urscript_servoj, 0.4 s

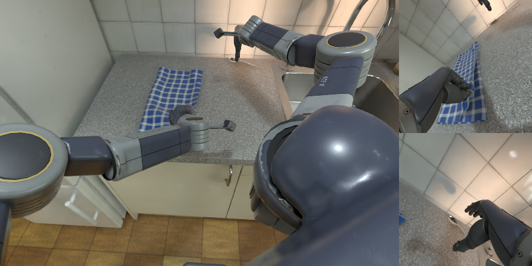R joints 69 92 -108 48 60 -29 52, 589 -710 141, 26 -26 -93, 66 -66 37, 86, tips 14 -4 125, 21 97 126, 4 97 125, -12 98 122, -28 98 106. L joints -40 91 -123 54 49 -54 91, 457 -321 52, 29 -7 -95, -82 50 -29, 0, tips 16 -45 125, 23 -53 127, 5 -51 125, -13 -47 122, -28 -49 109. Torso joints 627. Camera 89 -53 574, 47 -42 -77, -67 -75 0
servoj([1.2035, 1.6104, -1.8764, 0.8407, 1.0552, -0.4986, 0.9006]) # right
rq_move(27) # right
set_thumb([0.014, -0.004, 0.125]) # right
set_index([0.021, 0.097, 0.126]) # right
set_middle([0.004, 0.097, 0.125]) # right
set_ring([-0.012, 0.098, 0.122]) # right
set_little([-0.028, 0.098, 0.106]) # right
servoj([-0.6949, 1.5921, -2.1528, 0.9445, 0.8612, -0.9378, 1.5905]) # left
rq_move(255) # left
set_thumb([0.016, -0.045, 0.125]) # left
set_index([0.023, -0.053, 0.127]) # left
set_middle([0.005, -0.051, 0.125]) # left
set_ring([-0.013, -0.047, 0.122]) # left
set_little([-0.028, -0.049, 0.109]) # left
set_torso([0.627])

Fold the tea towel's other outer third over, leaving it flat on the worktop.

servoj([1.2035, 1.6093, -1.8769, 0.8404, 1.0539, -0.4976, 0.9018]) # right
rq_move(29) # right
set_thumb([0.015, -0.004, 0.125]) # right
servoj([-0.8577, 1.5234, -2.1728, 0.8200, 0.8122, -1.2016, 1.8238]) # left
rq_move(254) # left
set_thumb([0.019, -0.078, 0.105]) # left
set_index([0.019, -0.031, 0.116]) # left
set_middle([0.005, -0.042, 0.120]) # left
